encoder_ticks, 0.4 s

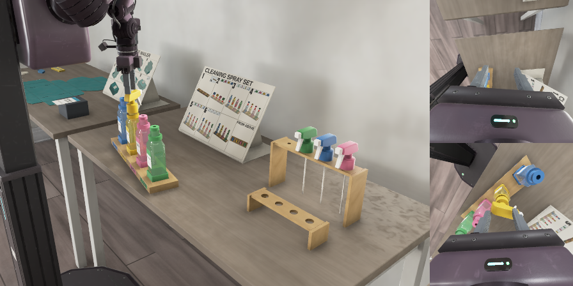R joints 129 -8 -127 119 -36 16 -103, 312 33 269, 0 0 -100, 71 70 0, 48. L joints 127 57 -132 101 -77 17 27, 477 348 344, 0 0 -100, 98 -19 0, 58. Torso joints 890. Base. Camera -350 -1273 679, 57 72 -40, 78 -63 0
3513,1957,600,3403,1635,2229,877,48,3491,2702,543,3192,1176,2238,2358,58,890,0,0,2048

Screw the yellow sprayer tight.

3532,1930,576,3400,1678,2233,368,48,3491,2703,543,3192,1176,2238,2357,58,890,0,0,2048
